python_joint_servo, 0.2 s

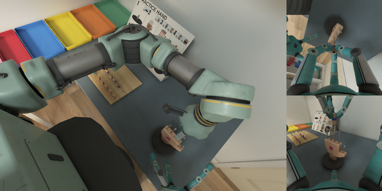R joints -26 42 -11 140 49 -11 107, 357 -147 164, 76 64 0, 56 -66 -50, 142, tips 0 -109 127, 96 55 129, -96 55 129. L joints 89 0 -75 95 -138 130 108, 417 -93 238, 1 -2 -100, 50 87 -1, 11, tips 0 12 146, 11 -7 146, -13 -8 146. Torso joints 363. Base. Camera 199 -54 690, 38 29 -88, 75 -65 11
right.servo_j([-0.460, 0.727, -0.192, 2.446, 0.852, -0.193, 1.871])
right.gripper.move(0.142)
right.move_thumb(0.000, -0.109, 0.127)
right.move_index(0.096, 0.055, 0.129)
right.move_middle(-0.096, 0.055, 0.129)
left.servo_j([1.546, -0.008, -1.317, 1.658, -2.411, 2.266, 1.890])
left.gripper.move(0.011)
left.move_thumb(0.000, 0.012, 0.146)
left.move_index(0.011, -0.007, 0.146)
left.move_middle(-0.013, -0.008, 0.146)
torso.move(0.363)
base.move(0.000, 0.000, 0.000)

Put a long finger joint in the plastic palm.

right.move_index(0.095, 0.055, 0.129)
right.move_middle(-0.095, 0.055, 0.129)
left.servo_j([1.542, -0.009, -1.319, 1.659, -2.413, 2.264, 1.893])
left.gripper.move(0.000)
left.move_thumb(-0.001, 0.002, 0.141)
left.move_index(0.001, -0.003, 0.141)
left.move_middle(0.001, 0.002, 0.137)
